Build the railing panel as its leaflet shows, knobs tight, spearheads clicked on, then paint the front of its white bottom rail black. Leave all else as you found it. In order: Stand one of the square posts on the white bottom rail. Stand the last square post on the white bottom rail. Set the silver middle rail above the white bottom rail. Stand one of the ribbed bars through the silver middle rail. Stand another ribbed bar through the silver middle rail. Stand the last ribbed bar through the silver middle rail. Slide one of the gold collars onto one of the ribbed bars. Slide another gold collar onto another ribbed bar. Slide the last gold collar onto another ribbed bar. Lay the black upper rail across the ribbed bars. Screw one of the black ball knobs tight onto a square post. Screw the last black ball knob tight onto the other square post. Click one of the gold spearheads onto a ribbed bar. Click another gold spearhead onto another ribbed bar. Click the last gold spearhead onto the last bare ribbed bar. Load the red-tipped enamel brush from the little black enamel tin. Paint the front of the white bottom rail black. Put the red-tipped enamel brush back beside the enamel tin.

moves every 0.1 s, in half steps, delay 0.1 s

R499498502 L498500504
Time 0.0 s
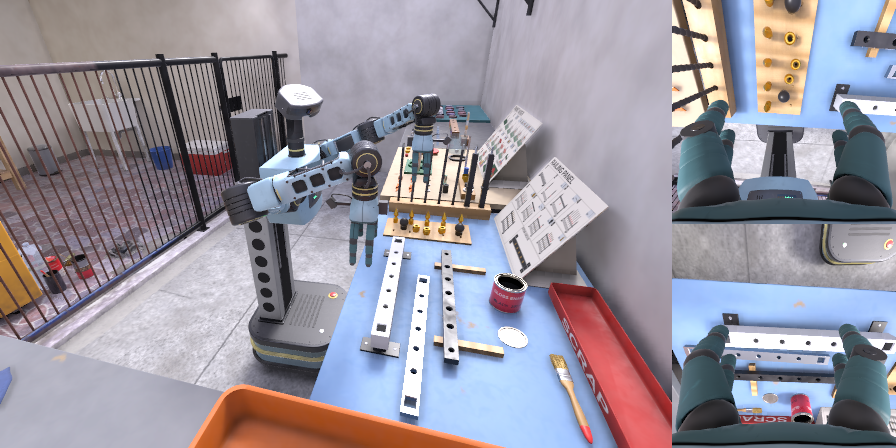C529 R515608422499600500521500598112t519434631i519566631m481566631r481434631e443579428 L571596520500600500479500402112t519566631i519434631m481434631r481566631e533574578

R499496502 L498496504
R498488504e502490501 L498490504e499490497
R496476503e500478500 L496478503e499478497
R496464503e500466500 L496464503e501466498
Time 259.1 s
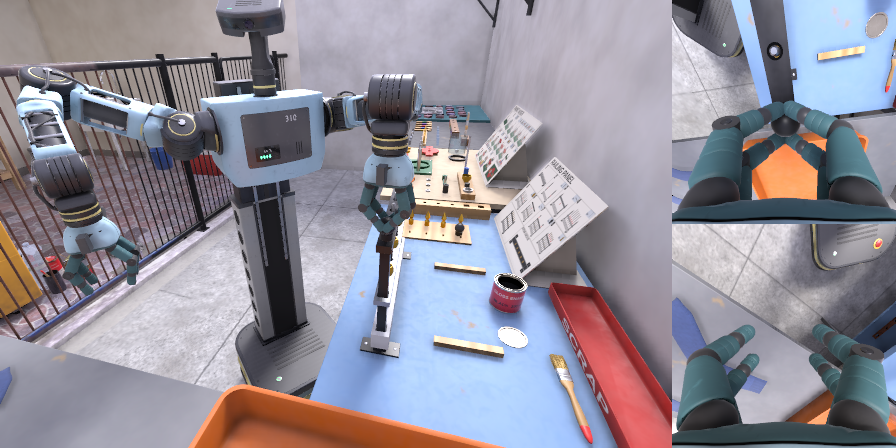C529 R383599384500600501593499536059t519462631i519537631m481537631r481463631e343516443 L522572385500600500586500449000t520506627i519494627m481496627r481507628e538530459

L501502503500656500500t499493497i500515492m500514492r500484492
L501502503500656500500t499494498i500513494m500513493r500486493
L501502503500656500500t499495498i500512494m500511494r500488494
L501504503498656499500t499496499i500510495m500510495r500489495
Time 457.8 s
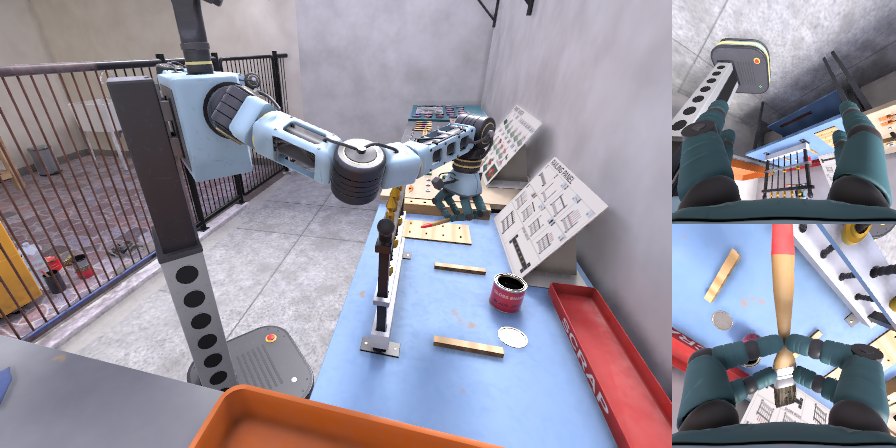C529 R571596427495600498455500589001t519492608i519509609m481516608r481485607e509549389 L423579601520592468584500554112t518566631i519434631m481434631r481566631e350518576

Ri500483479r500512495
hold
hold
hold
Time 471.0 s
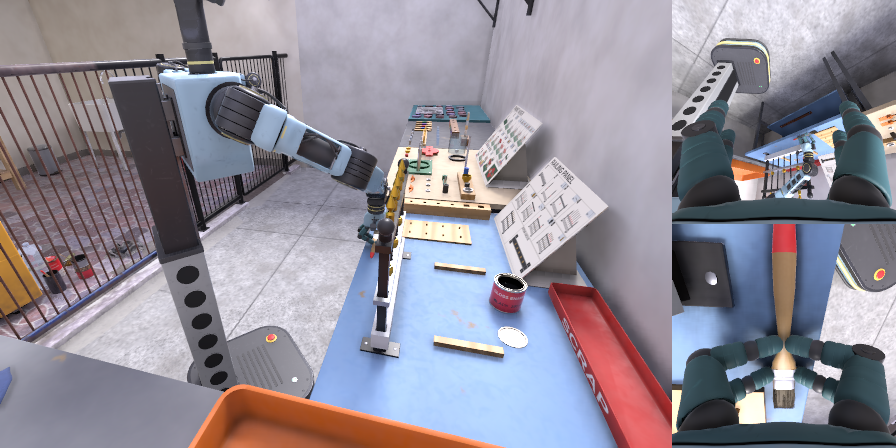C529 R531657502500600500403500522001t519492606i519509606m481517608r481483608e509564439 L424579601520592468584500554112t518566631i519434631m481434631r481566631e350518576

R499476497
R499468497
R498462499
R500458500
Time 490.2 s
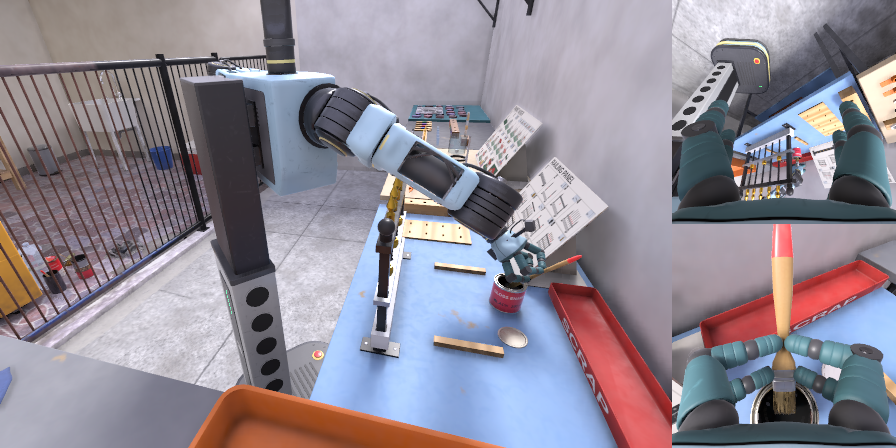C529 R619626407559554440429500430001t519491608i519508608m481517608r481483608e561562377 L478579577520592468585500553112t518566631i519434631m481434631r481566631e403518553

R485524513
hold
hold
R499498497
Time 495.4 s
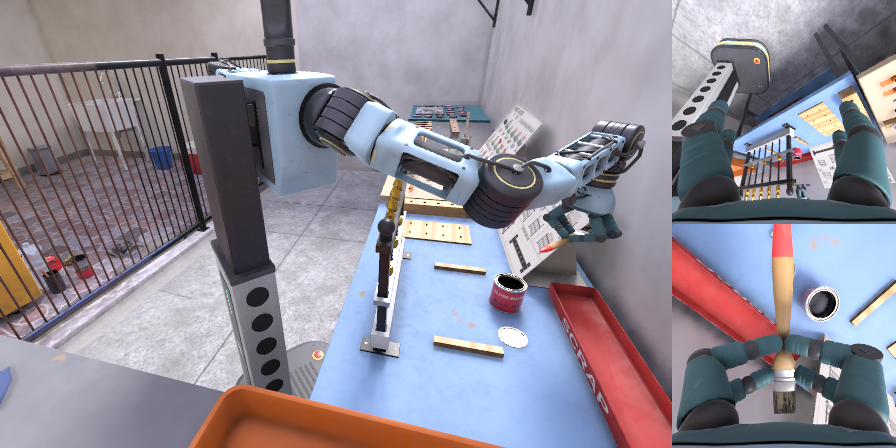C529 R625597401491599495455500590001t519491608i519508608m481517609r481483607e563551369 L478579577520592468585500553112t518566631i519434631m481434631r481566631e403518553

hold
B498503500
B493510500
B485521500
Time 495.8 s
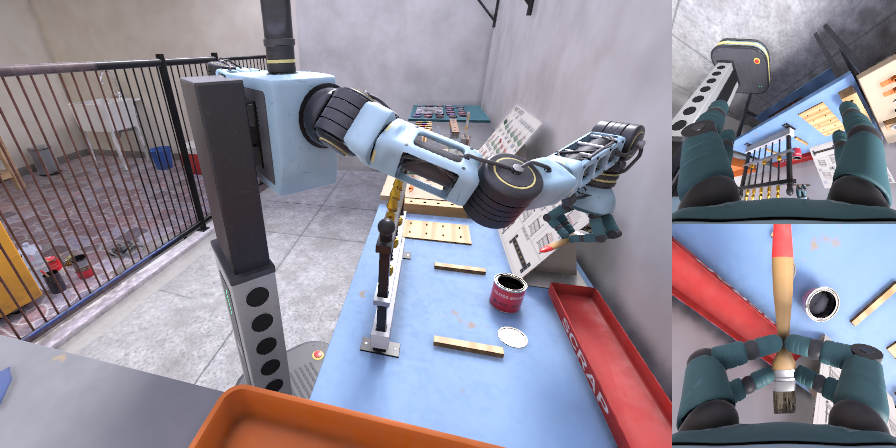C529 R625597401491599495455500589001t519491608i519508608m481517609r481483607e562551369 L478579577520593468585500553112t518566631i519434631m481434631r481566631e403518553

B477533500
B471542500
B467548500
B464552500
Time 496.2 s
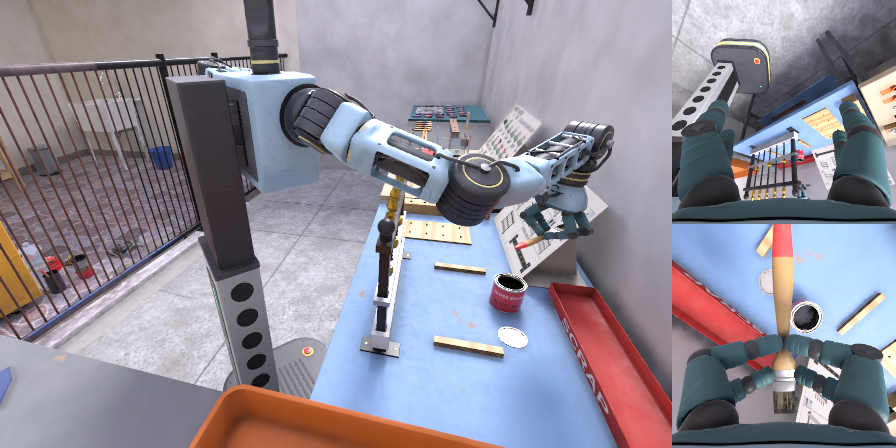C529 R615597405490599496455500589001t519491608i519508608m481517609r481483607e549551375 L467579581519593468585501553112t518566631i519434631m481434631r481566631e389518559

B463553500
B465551500
Rt500509492m500482485r500517488 B468546500
B473539500
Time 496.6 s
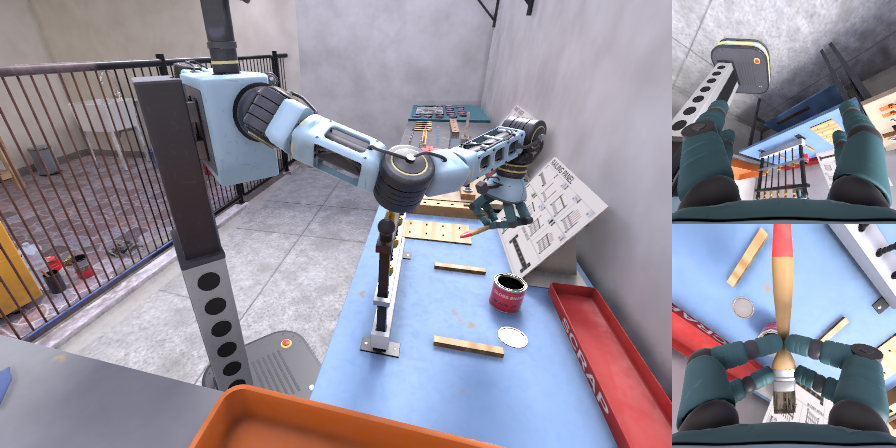C529 R587596419491599495455500589001t519491608i519508608m481517609r481483607e525551386 L440579595520592467585500553112t518566631i519434631m481434631r481566631e365518570

B479530501
B487519501
hold
hold
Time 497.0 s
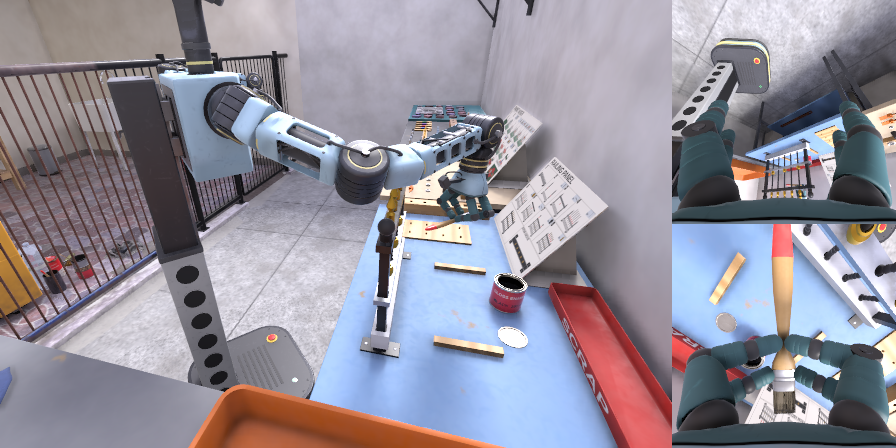C529 R572596426491599495455500589001t519491608i519508608m481517608r481483608e511551393 L424579602520592467585500553112t518566631i519434631m481434631r481566631e351518577

hold
hold
hold
hold
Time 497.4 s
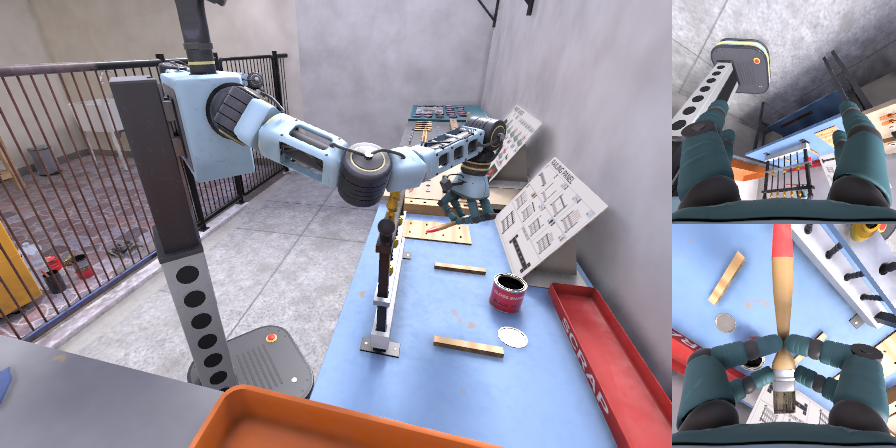C529 R574597425490599495455500589001t519491608i519508608m481517608r481483608e510551393 L426579601520593468585501553112t518566631i519434631m481434631r481566631e351518577

hold
hold
hold
hold
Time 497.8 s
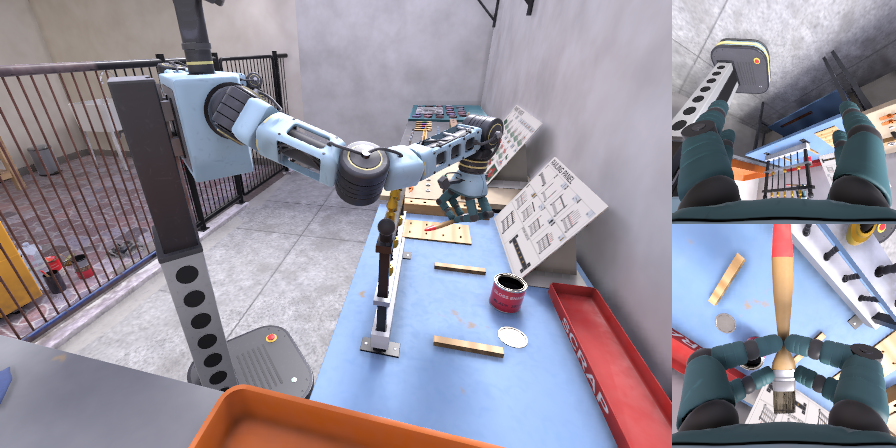C529 R573597426491599495455500589001t519491608i519508608m481517608r481483608e510551393 L425579601520592468585500553112t518566631i519434631m481434631r481566631e350518577

hold
R496494498
R498480499
R501460498
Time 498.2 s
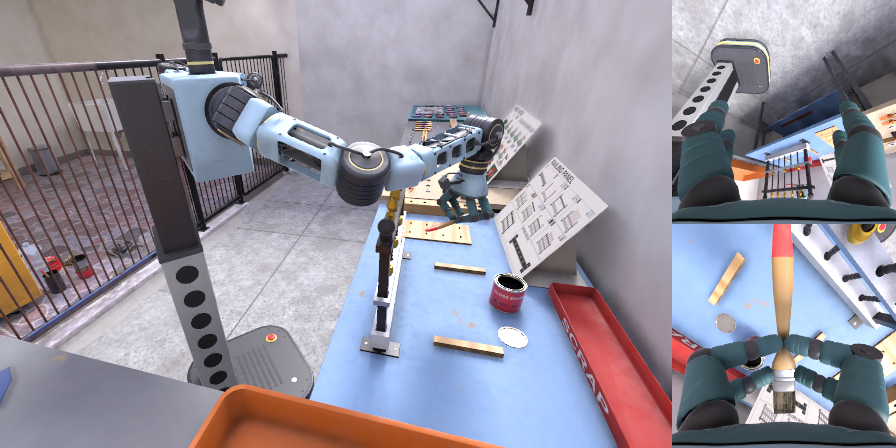C529 R573597426491599495455500589001t519491608i519508608m481517608r481483608e510551393 L425579601520592468585500553112t518566631i519434631m481434631r481566631e350518577

R504428497
R504398497e517456506
R505368498e522426504
R504352497e522410504
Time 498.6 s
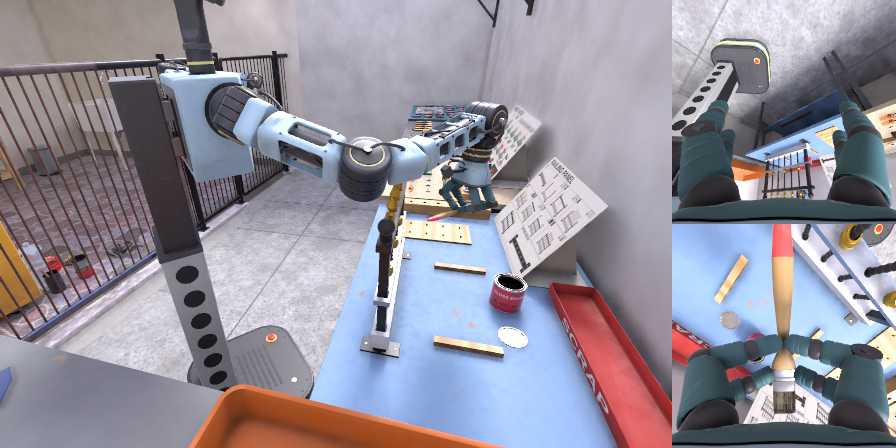C529 R573588425491599495455500589001t519491608i519508608m481517608r481483608e512548394 L425579601520592468585500553112t518566631i519434631m481434631r481566631e350518577

R496350505e519396502
R482360514e510394498 Le502498501
R459386534e498408490
R435414553e493430486
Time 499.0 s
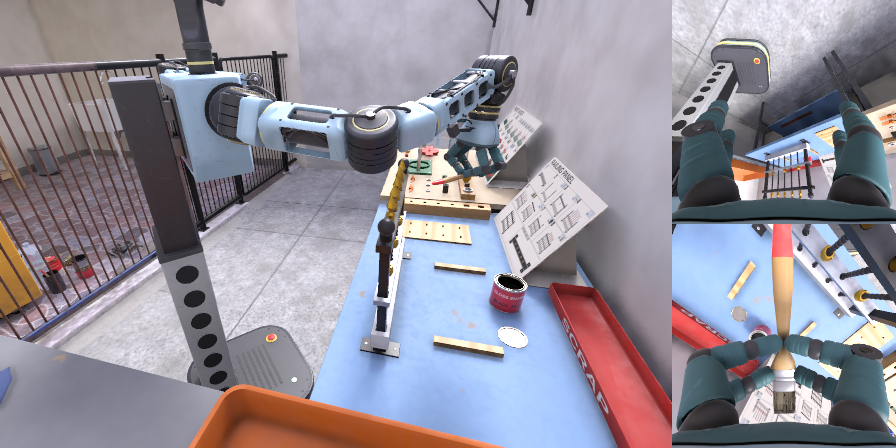C529 R574565427491599495455500589001t519491608i519508608m481517608r481483608e515533394 L425579601520592468585500553112t518566631i519434631m481434631r481566631e350518577

R409448574t500509493m500482484r500517488e491452482
R392474592e490472484
R380490602
R373498608
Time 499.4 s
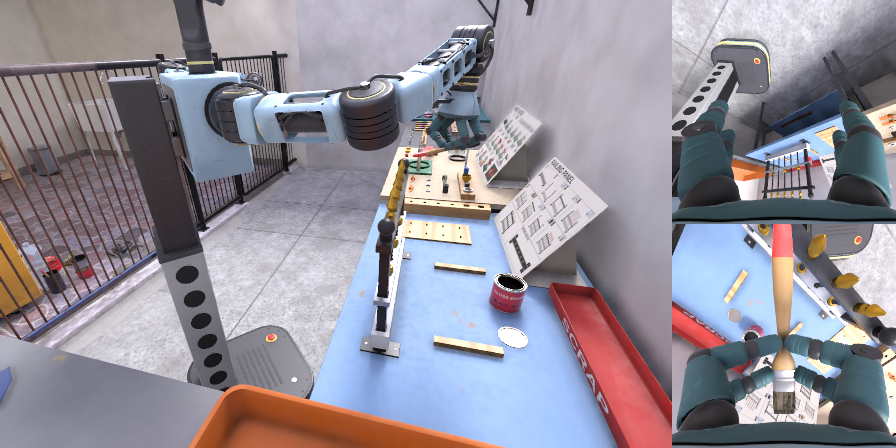C529 R562555437492600495455501589001t519491608i519508608m481517608r481482608e513524391 L425579601520592468585500553112t518566631i519434631m481434631r481566631e351518577

R371500611e507494517
R370502610e511484528
R370502610
R370502609
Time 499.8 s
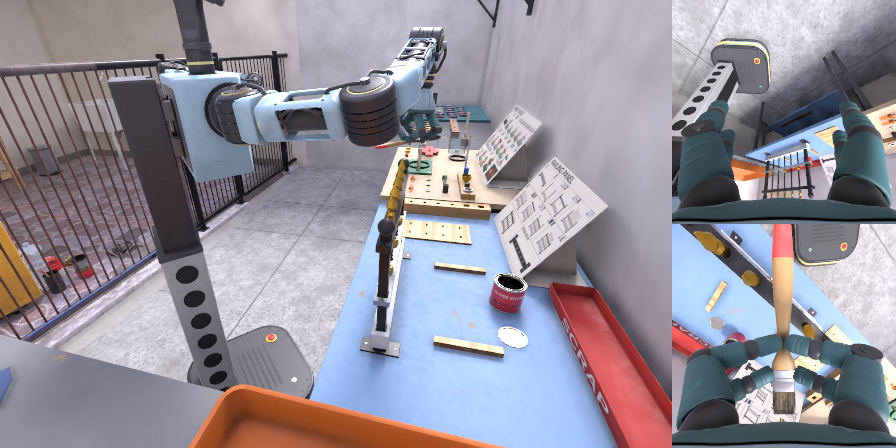C529 R543554454492600494455502589001t519491608i519508608m481517608r481482608e514523392 L425579601520592468585500553112t518566631i519434631m481434631r481566631e351518577

R374508606
R383520601
R401546586
R423572568e515518547
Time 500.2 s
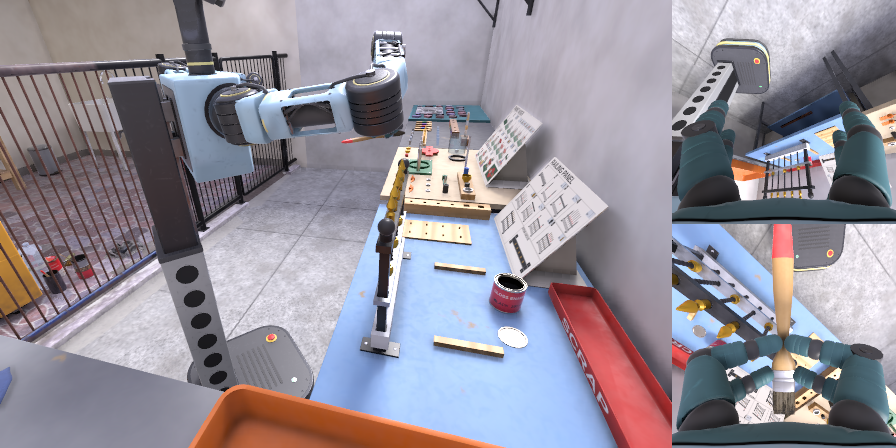C529 R524555470492599494455502589001t519491608i519508608m481516607r481482608e517521401 L425579601520592468585500553112t518566631i519434631m481434631r481566631e351518577

R452608546e510534529
R474634525e506548510
R489654513e503556499
R497664505e499570497
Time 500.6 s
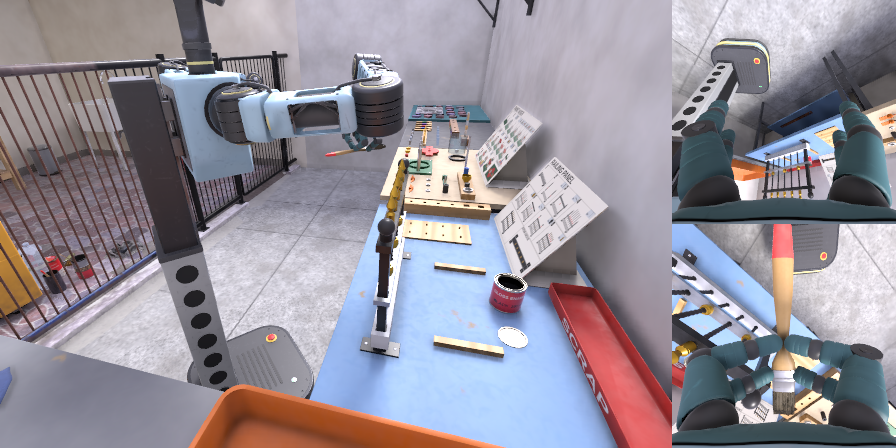C529 R515569479491599494455502590001t519491608i519508608m481516607r481482608e519525407 L425579602520592467585500553112t518566631i519434631m481434631r481566631e351518577

R501668503m500483486r500518486
R503668504
R504668502
R504668502
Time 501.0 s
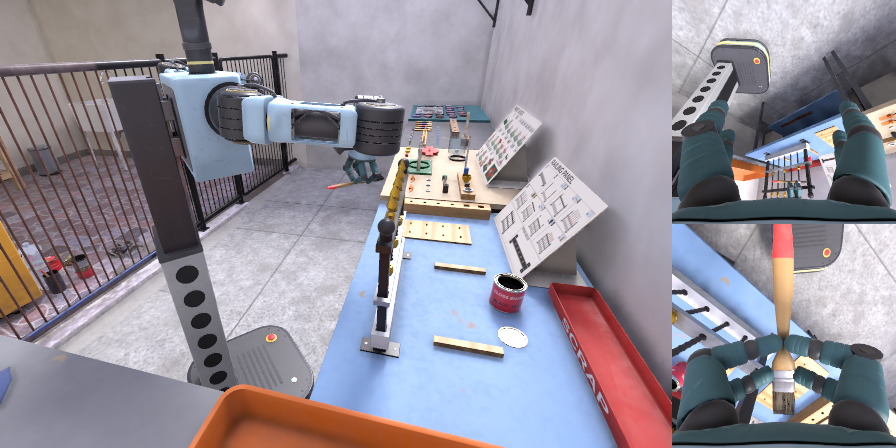C529 R515594480490599494455501590001t519491608i519508607m481516607r481482608e519535407 L425579601520592468585500553112t518566631i519434631m481434631r481566631e350517577

R504668502
R504666502
R504658500e487564527
R507644499e488554530
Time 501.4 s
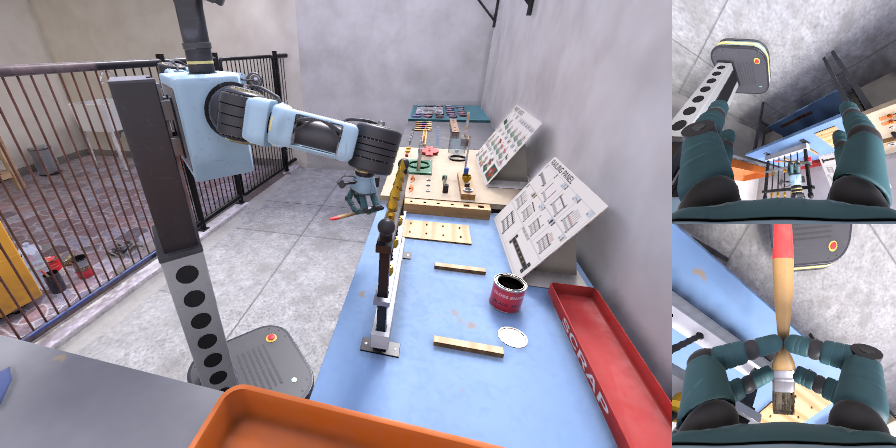C529 R517620481490599494455501590001t519491608i519508607m481516607r481482608e518546410 L425579601520592468585500553112t518566631i519434631m481434631r481566631e350517577

R513620495
R519596493
R523574493
R523558493
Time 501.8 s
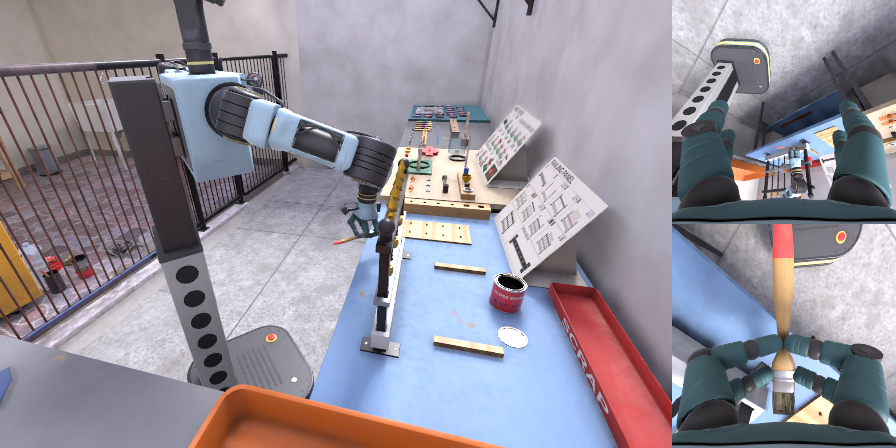C529 R519640481490599494455501589001t519491608i519508607m481516607r481482608e516553415 L425579601520592468585500553112t518566631i519434631m481434631r481566631e350518577

R516538494i500486486m500484488r500519485
hold
hold
hold
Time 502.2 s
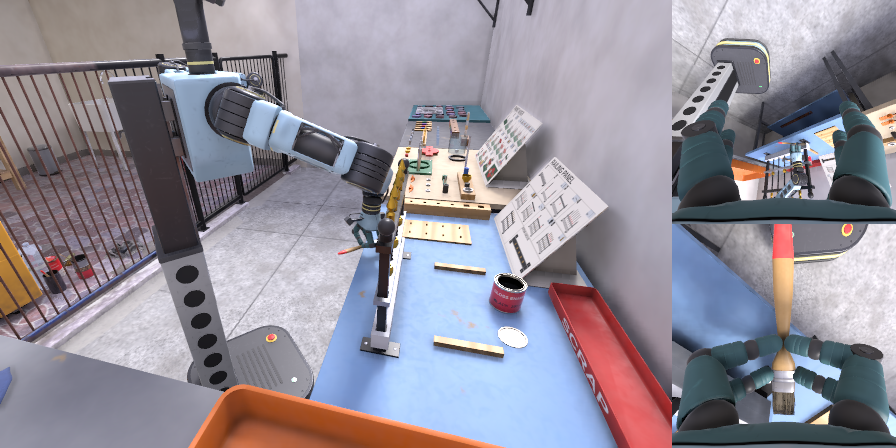C529 R522647480490599495455501589001t519491608i519508608m481516607r481482608e515556416 L425579601520592468585500553112t518566631i519434631m481434631r481566631e350518577

hold
R507500495
R513500491502500501500
R519500489
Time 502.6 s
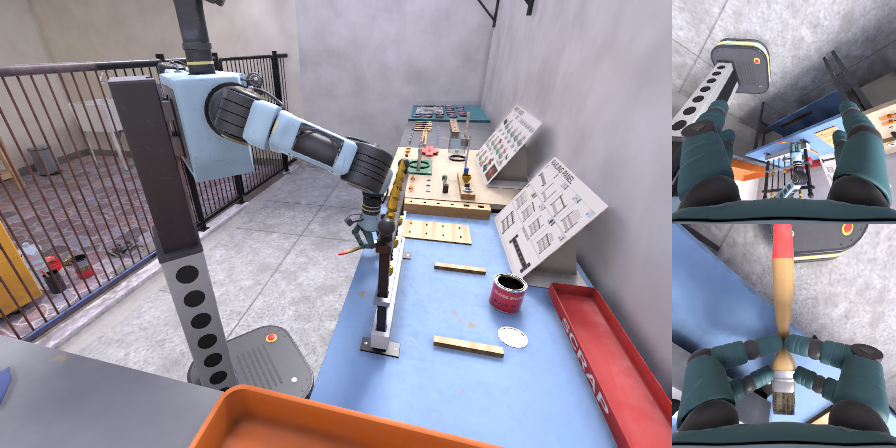C529 R522648480491599495455500589001t519491608i519508608m481516607r481482608e515556416 L425579601520592468585500553112t518566631i519434631m481434631r481566631e350518577

R518500491
hold
R505498494
R501498485
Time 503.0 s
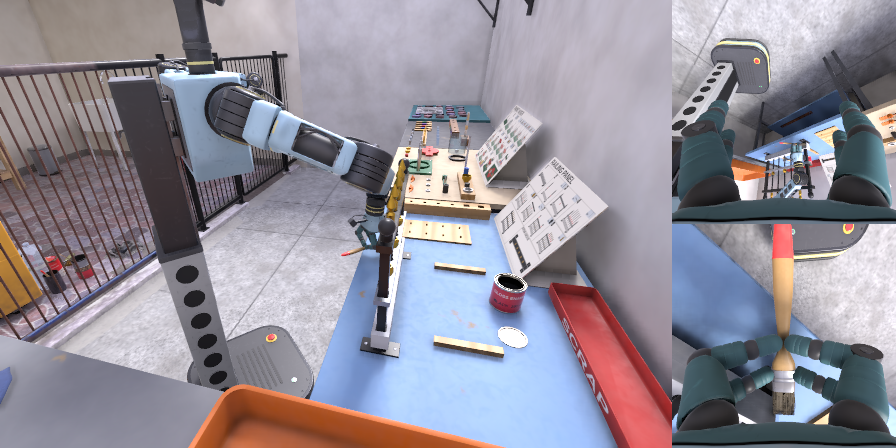C529 R524648479490599496455500589001t519491608i519508608m481516607r481482608e515556416 L425579601520592467585500553112t518566631i519434631m481434631r481566631e350518577

R497498474
R493500459
R487500443
R483500425
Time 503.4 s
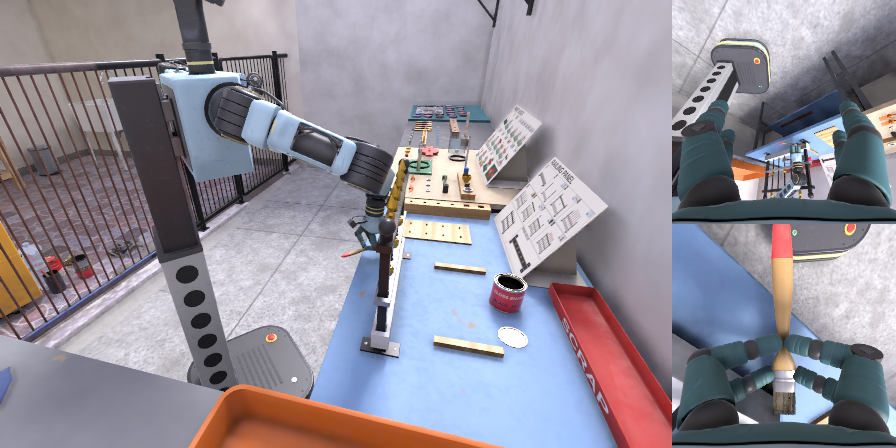C529 R524648476490599496455500589001t519491608i519508608m481517607r481482608e515556413 L425579602520592467585500553112t518566631i519434631m481434631r481566631e350518577

R480500413
R477500405
R474500401
R473500398
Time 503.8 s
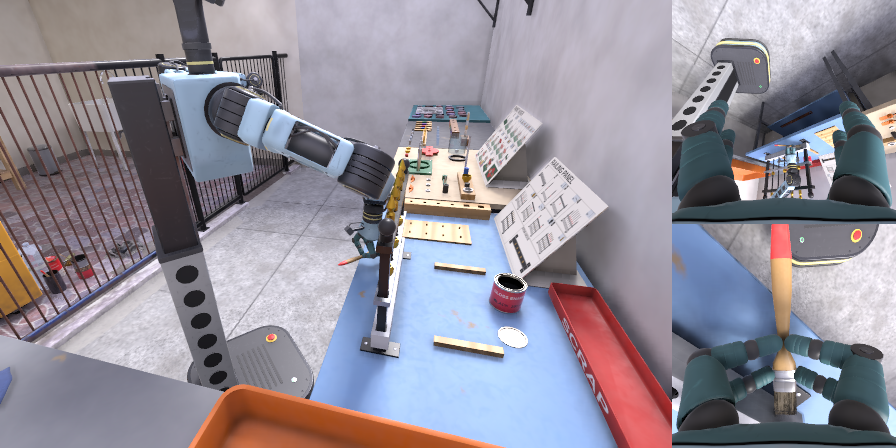C529 R521648467491599496454500589001t519491608i519508608m481517608r481483608e513554403 L425579601520592467585500553112t518566631i519434631m481434631r481566631e351518577

R473500398
R474500397499502502500r500518484
R473500398
R473500398
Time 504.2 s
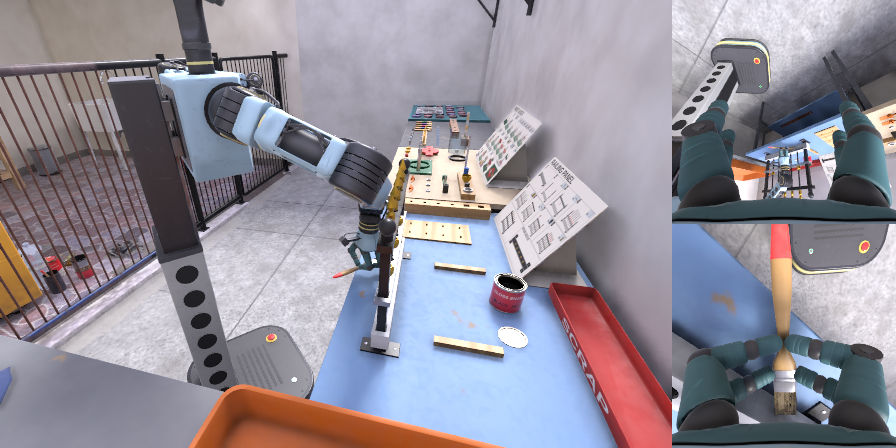C529 R517648450491599496455500589001t519491608i519508608m481517608r481483608e509550390 L425579601520592467585500553112t518566631i519434631m481434631r481566631e351518577

R472500400
R473500398
R473500398
R473500398
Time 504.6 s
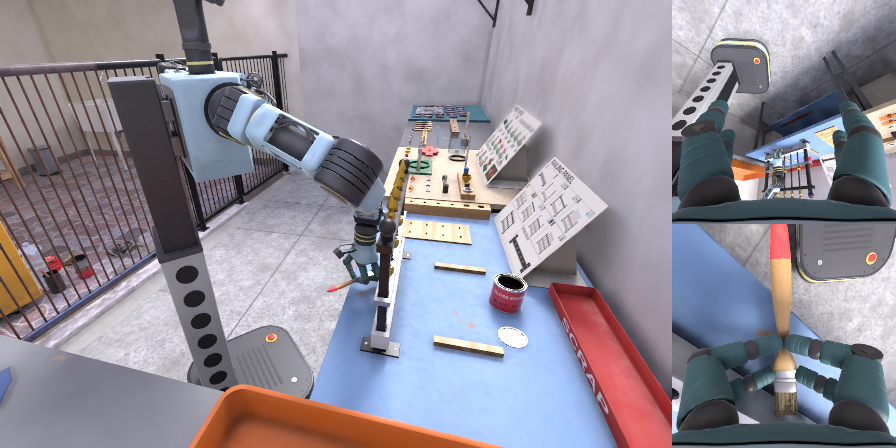C529 R513648435490599496455500589001t519491608i519509608m481518608r481483608e503546379 L425579601520592467585500553112t518566631i519434631m481434631r481566631e351518577

R473500398
R473500398
R472500400
R472500400
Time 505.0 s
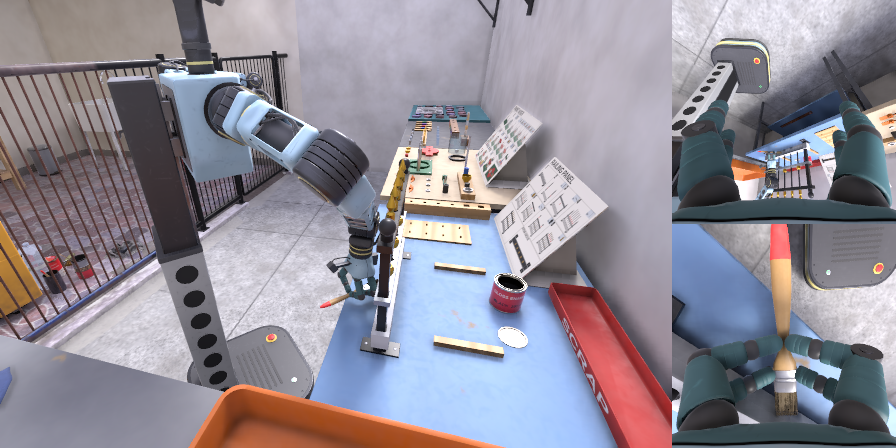C529 R508648419490599496455500589001t519491608i519509608m481518608r481484608e496540370 L425579601520592467585500553112t518566631i519434631m481434631r481566631e351518577

R472500400
R472498400
R472498400
R472500400
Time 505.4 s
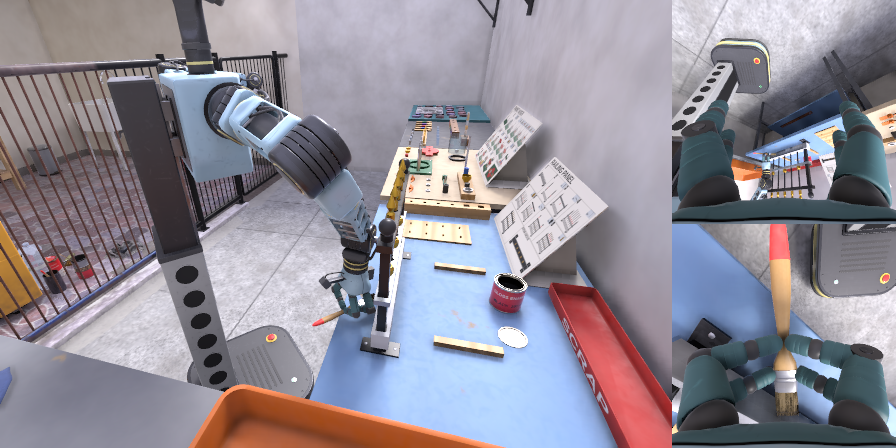C529 R504648405490599496455499589001t519491608i519509608m481518608r481484608e489534364 L425579601520592467585500553112t518566631i519434631m481434631r481566631e351518577

R472500400i500485484m500481486r500517485e457466475
R474500401e456468477
R473500403e459468480
R474500410
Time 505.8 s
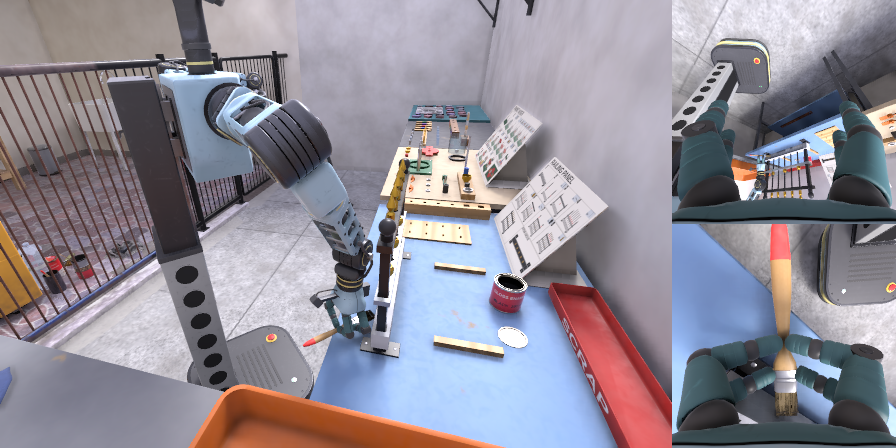C529 R500648389490599496455499589001t519491608i519509608m481518608r481484608e482528360 L425579601520592468585500553112t518566631i519434631m481434631r481566631e351518577

R477500423
R484500437
R488498452
R492498470
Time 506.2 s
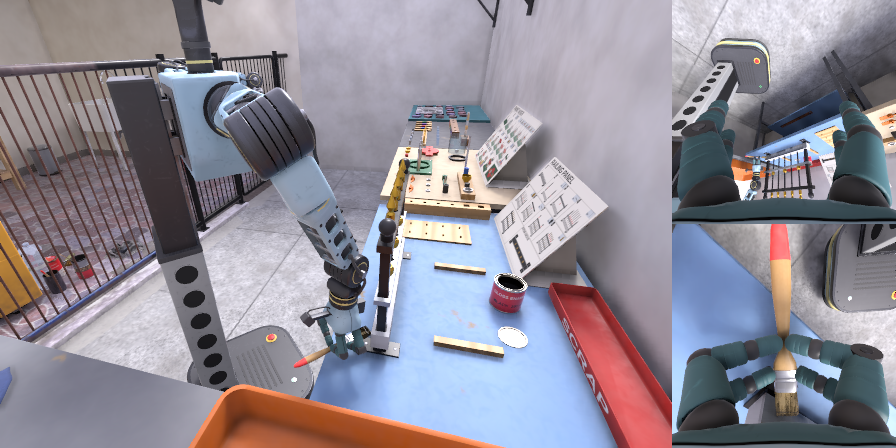C529 R496648377490599496455499589001t519491607i519509608m481518608r481484608e477524358 L425579601520592468585500553112t518566631i519434631m481434631r481566631e351517577

R494500484
R489500495
R481500498
R473500500
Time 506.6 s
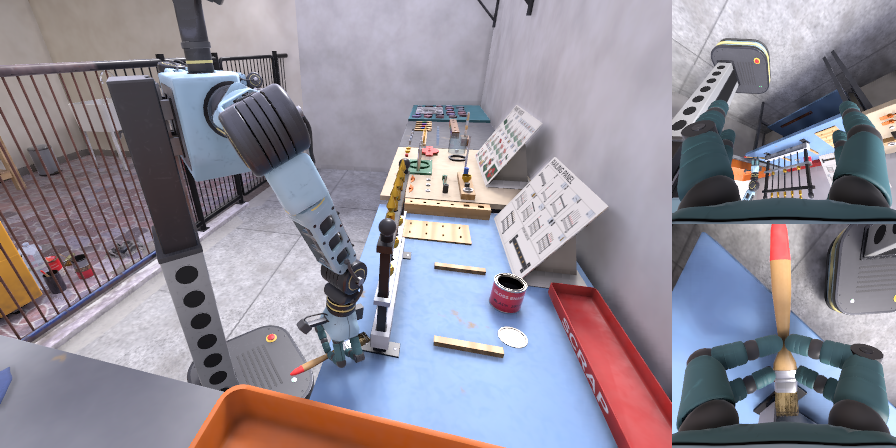C529 R495648373490599496455499589001t519491607i519509608m481518608r481484608e476523358 L425579601520592468585500553112t518566631i519434631m481434631r481566631e351517577

R473500500
R479500501
hold
hold
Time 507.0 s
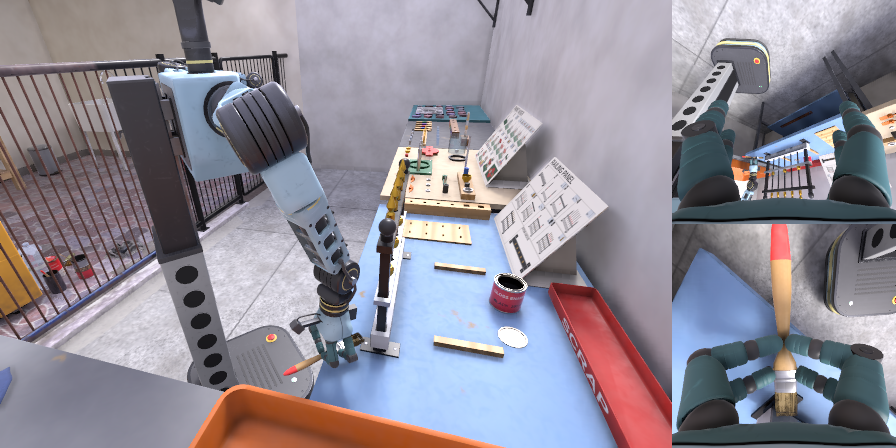C529 R492648373490599496456500590001t519491607i519509608m481518608r481484608e476522357 L425579601520592468585500553112t518566631i519434631m481434631r481566631e351517577

hold
Rt500508495i500484483r500517486
hold
hold
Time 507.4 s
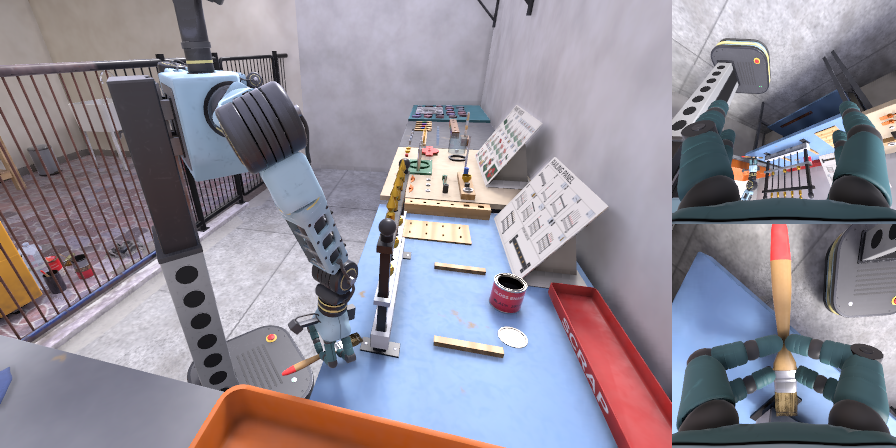C529 R491648373490599496456499590001t519491607i519509608m481518608r481484608e476522357 L425579601520592468585500553112t518566631i519434631m481434631r481566631e351517577

R502500514
R506500534
R512500563
R515500589
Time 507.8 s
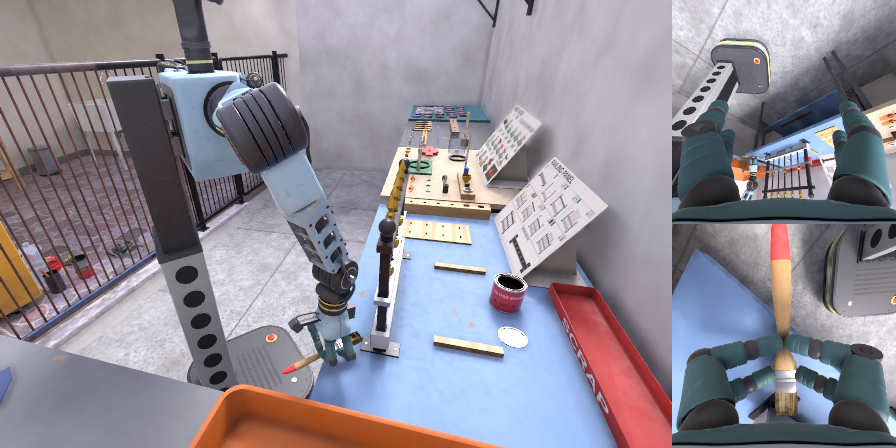C529 R491648375490599496456499590001t519491607i519509608m481518608r481484608e476523358 L425579601520592468585500553112t518566631i519434631m481434631r481566631e351517577

R522500617
R527500639
R531498652
R533498658
